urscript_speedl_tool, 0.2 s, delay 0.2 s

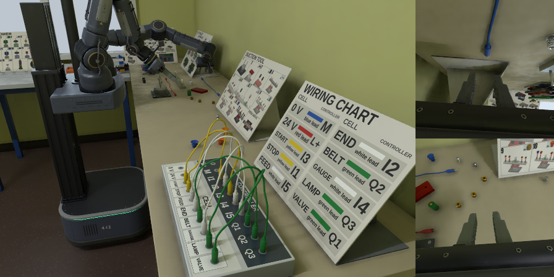R -167 345 1429, 71 69 15, 20 0 -98, 26. L -34 418 1955, -19 64 74, -97 0 -25, 29. Base. Camera 1267, 0 42 91, 100 0 0

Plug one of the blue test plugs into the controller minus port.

speedl(in_tool([0.000, 0.000, 0.000, 0.00, 0.00, 0.00]), a=5) # right
rq_move(196) # right
speedl(in_tool([0.059, 0.006, 0.059, 0.00, 0.00, 0.00]), a=5) # left
rq_move(199) # left
set_base([0.000, 0.000, 0.00])
